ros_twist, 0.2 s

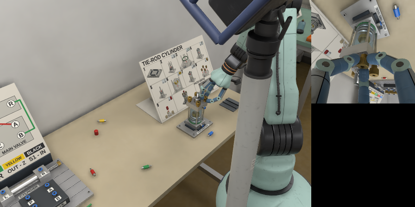R 387 -134 163, 29 38 -88, -66 75 10, 16, tips 0 -15 147, 14 8 146, -15 10 147. Base. Camera -307 653 916, 64 -47 -61, -60 -80 0

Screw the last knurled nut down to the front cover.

twist: {linear: {x: -0.004, y: -0.005, z: 0.015}, angular: {x: 0.15, y: 0.21, z: -0.51}}
gripper: {position: 0.014}
thumb: {thumb_x: 0.000, thumb_y: -0.014, thumb_z: 0.004}
index: {index_x: 0.030, index_y: -0.005, index_z: 0.006}
middle: {middle_x: -0.033, middle_y: 0.026, middle_z: 0.018}
cmd_vel: {linear: {x: 0.000, y: 0.000}, angular: {z: 0.00}}
